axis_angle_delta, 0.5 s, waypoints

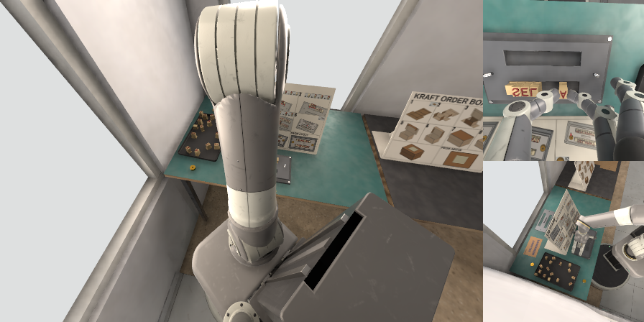R 325 -280 50, -2 8 -100, 83 56 2, 11, tips 0 -19 175, 30 94 176, 0 15 177, -30 94 177. Base. Head -42 54. Camera -6 107 678, 43 -40 -81, -68 -74 0

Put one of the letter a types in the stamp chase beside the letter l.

position: -0.1 0.2 -0.4; rotation: -0.81 -0.58 -0.01 5.4; gripper: 0.0; thumb: 0.0 0.8 -0.3; index: 0.0 0.0 0.0; middle: 0.0 -1.3 -0.5; ring: 0.0 0.1 0.0
base: 0.0 0.0 0.0
